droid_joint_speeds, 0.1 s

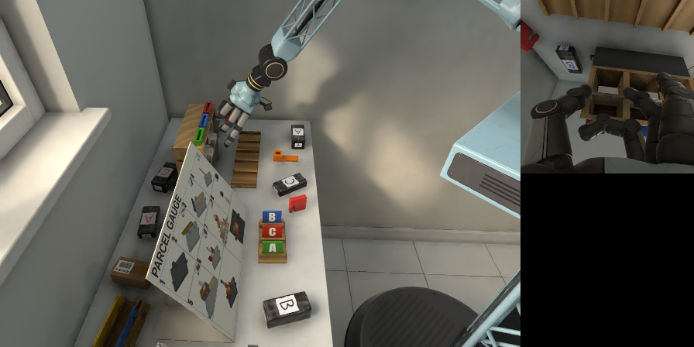R joints 8 66 25 90 -61 -3 -80, 889 235 158, 44 41 -80, -74 67 -7, 54, tips 0 -39 176, 30 91 178, 0 39 178, -30 -25 119. Torso joints 730. Base. Camera 17 814 840, 57 -48 -67, -65 -76 0

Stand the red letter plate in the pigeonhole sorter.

[-0.04, -0.18, -0.24, 0.28, 0.10, -0.27, -0.01, 0.65, 0.000, 0.000, 0.000, 0.000, 0.000, 0.000, 0.000, 0.000, 0.000, 0.000, 0.000, 0.000, -0.001, 0.000, 0.000, 0.00]
